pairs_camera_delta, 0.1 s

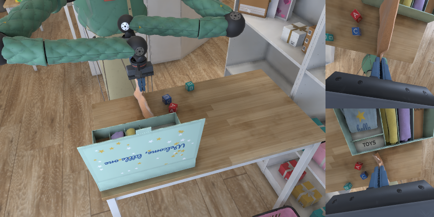R -94 -93 1169, 5 75 66, -96 22 -17, 3. L -150 -225 1320, 10 84 54, -96 22 -17, 3. Base. Camera 962, -4 -73 -68

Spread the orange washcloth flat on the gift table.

R: position x=-16 y=+12 z=+6 rotation rx=-0.1 ry=+0.0 rz=-0.1 grip=-2 | L: position x=-17 y=+12 z=+6 grip=+3 | base forward=+0 left=+0 turn_left=+0.0
